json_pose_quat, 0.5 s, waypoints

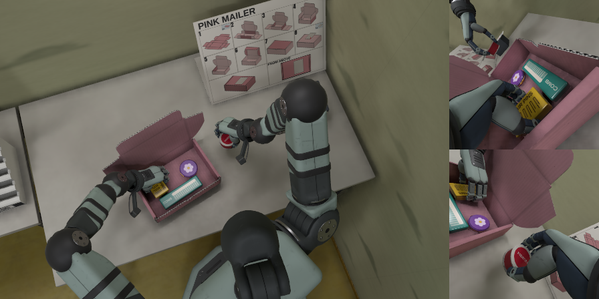R 412 -255 910, -1 9 -100, 99 16 0, 41, tips 13 12 105, 18 65 105, 3 66 105, -11 60 102. L 465 -14 825, 0 0 -100, 12 99 0, 41, tips 13 -9 104, 17 -63 105, 3 -63 105, -11 -63 102. Base. Camera 75 55 2143, 24 -22 -95, -66 -75 0
{"right": {"position": [0.412, -0.255, 0.910], "rotation": [0.033, -0.647, -0.761, -0.030], "gripper": 0.041, "thumb": [0.013, 0.012, 0.105], "index": [0.018, 0.065, 0.105], "middle": [0.003, 0.066, 0.105], "ring": [-0.011, 0.060, 0.102]}, "left": {"position": [0.465, -0.014, 0.825], "rotation": [0.001, 0.059, 0.998, 0.001], "gripper": 0.041, "thumb": [0.013, -0.009, 0.104], "index": [0.017, -0.063, 0.105], "middle": [0.003, -0.063, 0.105], "ring": [-0.011, -0.063, 0.102]}, "base": [0.000, 0.000, 0.000]}

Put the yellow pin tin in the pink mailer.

{"right": {"position": [0.412, -0.255, 0.911], "gripper": 0.026, "thumb": [0.013, 0.027, 0.103], "index": [0.018, 0.057, 0.104], "middle": [0.003, 0.060, 0.104], "ring": [-0.010, 0.059, 0.102]}, "left": {"position": [0.466, -0.014, 0.817], "gripper": 0.026, "thumb": [0.013, -0.025, 0.102], "index": [0.017, -0.053, 0.103], "middle": [0.003, -0.058, 0.104], "ring": [-0.011, -0.061, 0.102]}}
